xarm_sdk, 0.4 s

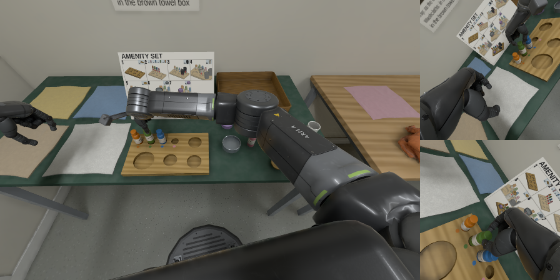R 539 148 108, 0 0 -100, 94 34 0, 8, tips 17 31 124, 16 63 125, 7 45 63, -10 43 56, -22 42 51. L 467 409 223, 0 0 -100, -82 57 0, 27, tips 15 -18 124, 16 -76 125, 6 -43 74, -10 -40 66, -21 -39 60. Base. Head -12 52. Camera 74 -12 593, 59 -13 -80, -21 -98 1
right.set_servo_cartesian([539.1, 148.4, 108.3, -179.8, 0.2, 110.1])
right.set_gripper_position(68)
right.move_thumb(16.6, 31.0, 124.1)
right.move_index(16.1, 62.6, 124.9)
right.move_middle(6.6, 44.6, 62.8)
right.move_ring(-10.3, 42.9, 56.2)
right.move_little(-22.1, 42.0, 51.1)
left.set_servo_cartesian([467.5, 409.3, 222.8, -179.9, 0.1, -124.5])
left.set_gripper_position(238)
left.move_thumb(15.4, -17.7, 124.1)
left.move_index(15.6, -76.1, 125.4)
left.move_middle(6.3, -43.1, 74.1)
left.move_ring(-9.7, -40.0, 65.8)
left.move_little(-21.0, -38.9, 59.7)
base.move(0.0, 0.0, 0.0)
head.move(-12.0, 52.1)

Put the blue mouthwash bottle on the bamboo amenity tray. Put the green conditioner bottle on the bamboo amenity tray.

right.set_servo_cartesian([539.1, 149.6, 102.9, -179.9, 0.2, 110.1])
right.set_gripper_position(0)
right.move_thumb(18.0, 50.0, 117.9)
right.move_index(18.8, 43.6, 117.9)
right.move_middle(6.6, 44.6, 62.7)
right.move_ring(-10.6, 42.4, 55.6)
right.move_little(-21.6, 41.7, 51.2)
left.set_servo_cartesian([467.5, 409.3, 222.9, -179.8, 0.1, -124.5])
left.set_gripper_position(237)
left.move_thumb(15.5, -18.1, 124.1)
left.move_middle(6.3, -43.1, 74.2)
left.move_ring(-9.8, -40.0, 65.8)
left.move_little(-20.8, -38.8, 59.7)
base.move(0.2, -0.1, 0.0)
